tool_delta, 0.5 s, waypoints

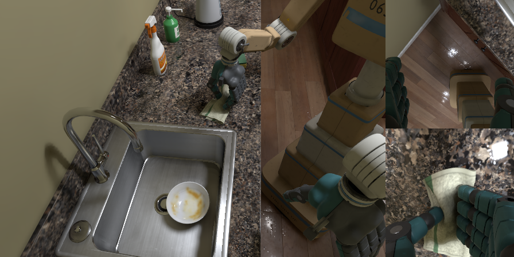R 74 747 789, -8 100 4, 89 9 -45, 23, tips 0 -25 179, 43 24 183, 14 24 183, -14 24 183, -43 24 183. L 253 613 199, 0 100 0, -58 0 82, 156, tips 0 97 180, 43 -93 183, 14 -93 183, -14 -93 183, -43 -93 183. Camera 1650, -6 77 64, 100 8 0

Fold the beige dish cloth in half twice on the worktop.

R501494502501501501492t500506499i500496500m500496500r500496500l500496500 L500500500500500500500
